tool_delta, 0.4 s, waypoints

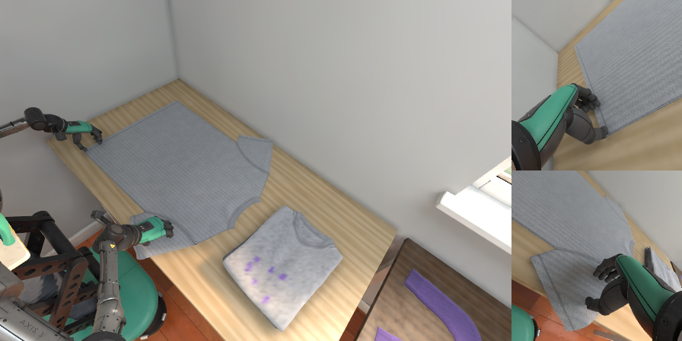R -248 860 345, 1 100 0, 64 0 77, 45, tips 15 17 124, 21 77 125, 4 77 125, -12 78 122, -28 80 109. L -597 865 734, 1 100 -2, -64 0 -77, 44, tips 15 -17 124, 21 -76 126, 4 -77 125, -12 -77 122, -28 -79 109. Base. Camera 887, 9 79 60, 99 -11 0

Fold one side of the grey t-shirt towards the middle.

R501500503501501501501t500500500i500500500m500500500r500500500l500500500 L500500503500500500499t500500500i500500500m500500500r500500500l500500500 B500500500
